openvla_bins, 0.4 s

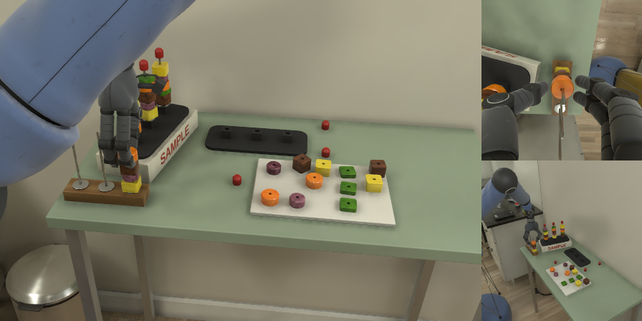R -226 -21 1023, -2 84 54, -11 53 -84, 41, tips 0 -32 176, 15 31 178, -15 31 178. Base. Camera 674, 1 -83 -56

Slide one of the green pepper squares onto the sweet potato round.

172 119 118 128 150 143 69 128 128 128 128 128 128 128 128 128 128 128 128
